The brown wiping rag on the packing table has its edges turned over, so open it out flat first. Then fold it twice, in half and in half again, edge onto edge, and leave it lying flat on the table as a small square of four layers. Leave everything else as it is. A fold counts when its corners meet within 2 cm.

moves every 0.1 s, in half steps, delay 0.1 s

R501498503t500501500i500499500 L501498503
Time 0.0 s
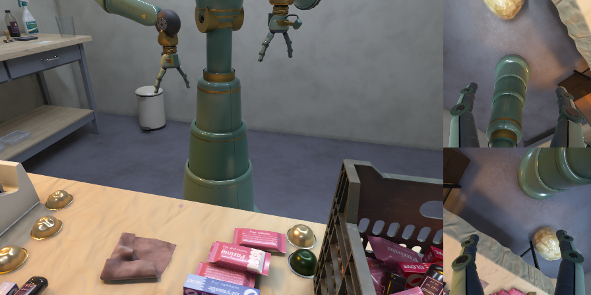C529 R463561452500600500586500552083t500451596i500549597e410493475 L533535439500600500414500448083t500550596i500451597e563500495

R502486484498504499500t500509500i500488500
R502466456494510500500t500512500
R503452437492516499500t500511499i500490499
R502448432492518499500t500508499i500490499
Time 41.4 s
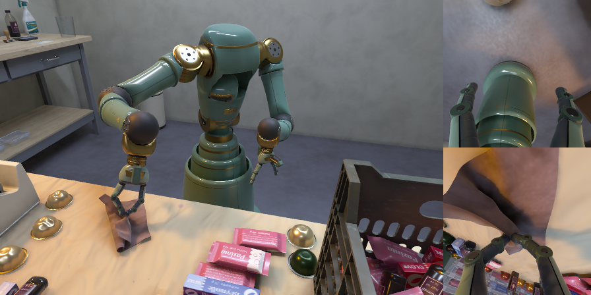C529 R453598360483589458592530526000t500488596i500498596e427565433 L533630439500600500414500448083t500550596i500451597e555608495

R508518507498504506500
R504510506
hold
hold
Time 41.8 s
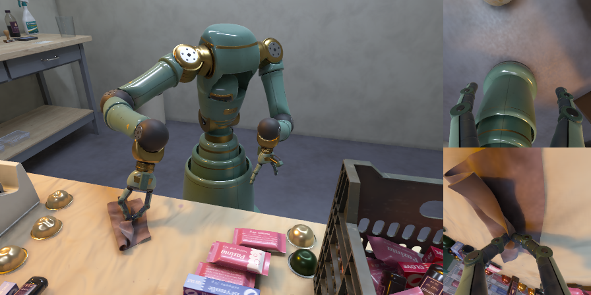C529 R454602361478588458591534522000t500488596i500498596e428567432 L533630439500600500414500448083t500550596i500451597e555608495

hold
R499498502508500495500
R500496500519500490500t500507497i500493495
R502494501524500488500t500501499i500505499
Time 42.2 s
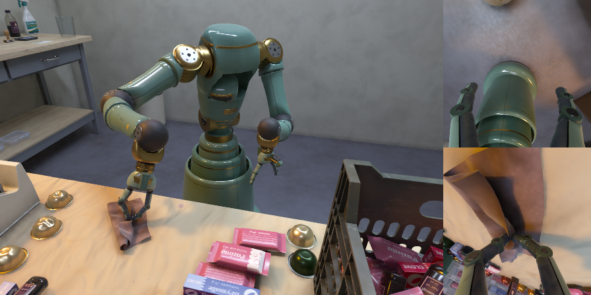C529 R454602361479589460592532523000t500488596i500498596e429567432 L533630439500600500414500448083t500550596i500451597e555608495

R500492500524500488500t500495500i500516501
R498482499524500488500t500493501i500519502
R497470501524500488500
R499468502521500489500
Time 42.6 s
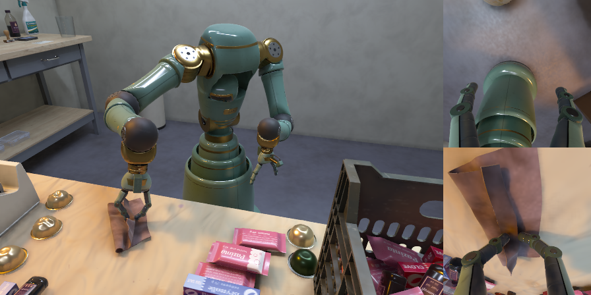C529 R454600361488596476594519528014t500485596i500509596e434567429 L533630439500600500414500448083t500550596i500451597e555608495

R501474503516502491500i500503500
R499482502510506495500
R499488502506510496500
R496490500504518495500
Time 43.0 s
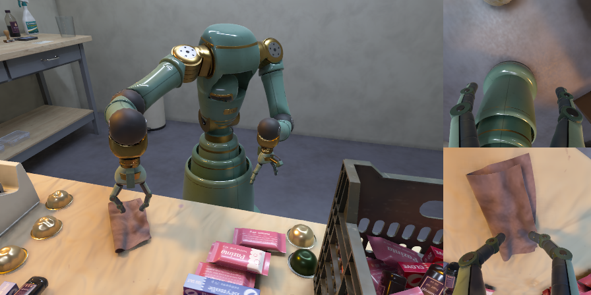C529 R454595361494599489596509528025t500482596i500518597e438565425 L533630439500600500414500448083t500550596i500451597e555608495

R496492500505524493500
R494492500504530495500
R494492500504536495500
R492492499502542494500
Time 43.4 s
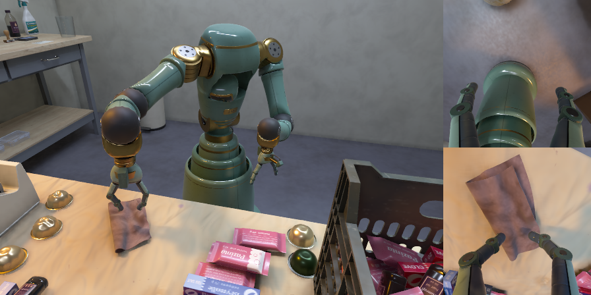C529 R453594360497600493599504511025t500482596i500517597e440564424 L533630439500600500414500448083t500550596i500451597e555608495

R492494499502546494500
R489494500501552496500
R489494500501558496500
R488496498501562496500
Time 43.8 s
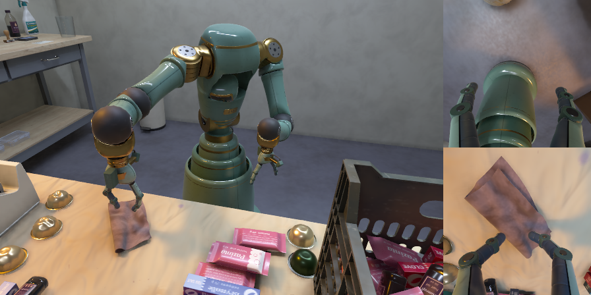C529 R451593359499600496597500478025t500482596i500517597e442563423 L533630439500600500414500448083t500550596i500451597e555608495

R488496498501564498500
R490496498501564498500
R487496499501564498500
R487496499501564498500
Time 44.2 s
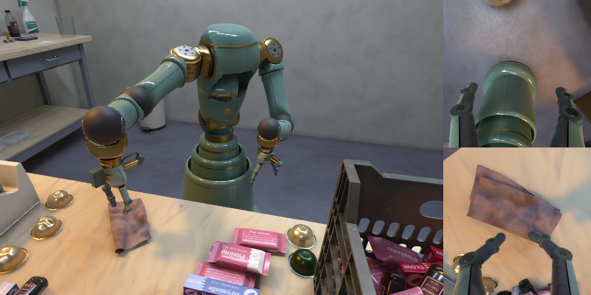C529 R449593358499600498577499436025t500482596i500517597e445561422 L533630439500600500414500448083t500550596i500451597e555608495

R490498498501560498500
R494498500500538500500
hold
hold
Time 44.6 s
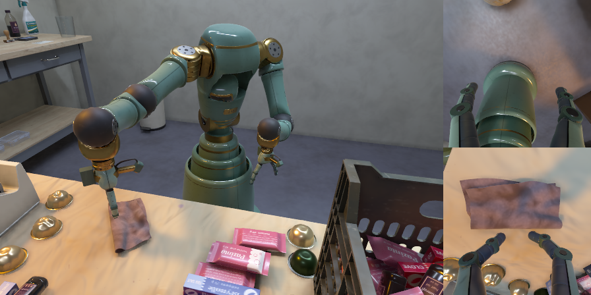C529 R446592357500600499546499411025t500482596i500517597e447560421 L533630439500600500414500448083t500550596i500451597e555608495

hold
hold
R502498507
hold
hold
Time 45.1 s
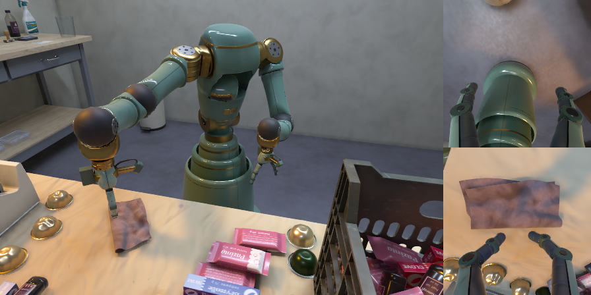C529 R446592357499600498545499411025t500482596i500517597e447560421 L533630439500600500414500448083t500550596i500451597e555608495

hold
R516500493494494510500
R528502483488488521500
R534506479485484527500
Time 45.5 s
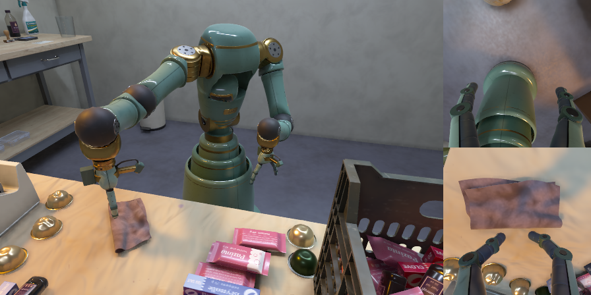C529 R447593356497600497547499412025t500482596i500517597e447560421 L533630439500600500414500448083t500550596i500451597e555608495

R531512480486484525500
R525516484490486520500
R517518489492490514500
R510524495495496509500
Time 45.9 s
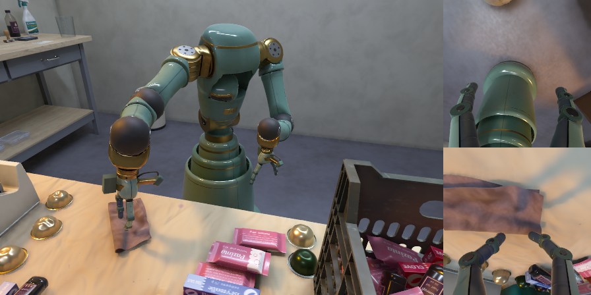C529 R453595351480597487557500417025t500482596i500517597e452562419 L533630439500600500414500448083t500550596i500451597e555608495

R504530501499498504500
R500528504
R500520504500500500500
R500512504
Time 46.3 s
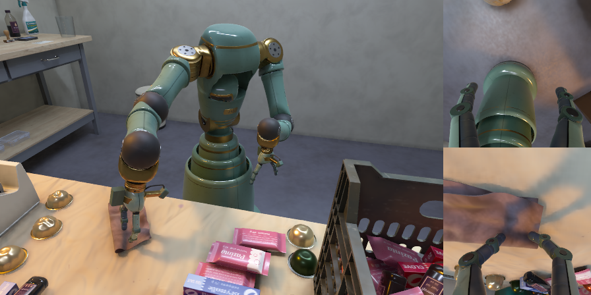C529 R454601350477596485559501419025t500482596i500517597e454564419 L533630439500600500414500448083t500550596i500451597e555608495

R500508504
hold
hold
Rt500505500i500496501
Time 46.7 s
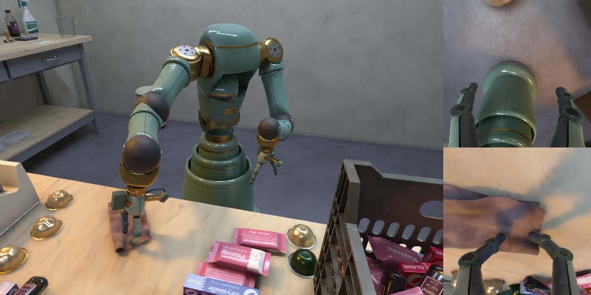C529 R454603350477596484558500419025t500481596i500517596e455565419 L533630439500600500414500448083t500550596i500451597e555608495

hold
Rt500505500
Rt500505500i500495500
Rt500505500i500495500
Rt500505500i500495500
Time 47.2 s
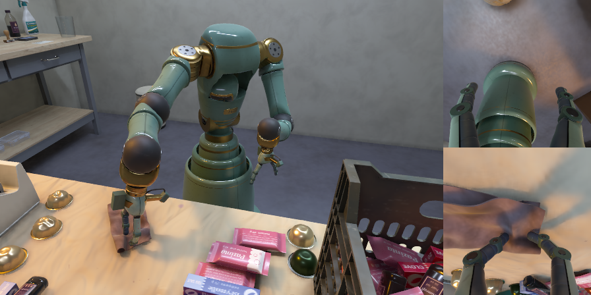C529 R455603350477596484558500419019t500486596i500516597e455565419 L533630439500600500414500448083t500550596i500451597e555608495

Rt500505500i500495500
Rt500505500i500495500
Rt500505500i500495500
Rt500505500i500501500
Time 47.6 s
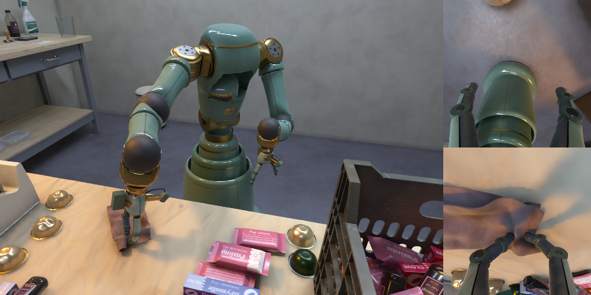C529 R454603350477596484558500419007t500493597i500511596e455565419 L533630439500600500414500448083t500550596i500451597e555608495

Rt500505500
Rt500506500
Rt500506500
R500504504t500507496i500490497
Rt500514491i500478490
Rt500518486i500471483
